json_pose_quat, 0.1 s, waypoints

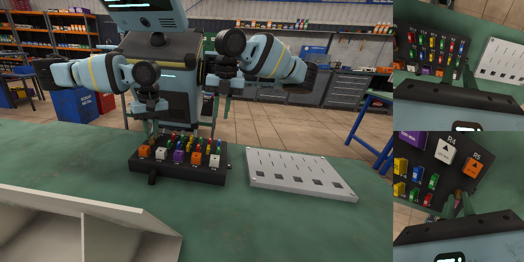R 396 63 80, 0 0 -100, 64 -77 0, 19. L 360 291 171, 0 0 -100, 0 100 0, 21. Base. Camera 905 290 371, -89 -12 -44, -16 98 6
{"right": {"position": [0.396, 0.063, 0.080], "rotation": [0.000, 0.941, 0.339, 0.001], "gripper": 0.019}, "left": {"position": [0.360, 0.291, 0.171], "rotation": [0.002, -0.001, -1.000, 0.000], "gripper": 0.021}, "base": [0.000, 0.000, 0.000]}

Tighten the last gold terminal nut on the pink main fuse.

{"right": {"position": [0.396, 0.063, 0.081], "rotation": [0.000, 0.710, 0.705, 0.001]}, "left": {"rotation": [0.000, 0.001, -1.000, 0.001], "gripper": 0.020}, "base": [0.000, 0.000, -0.001]}
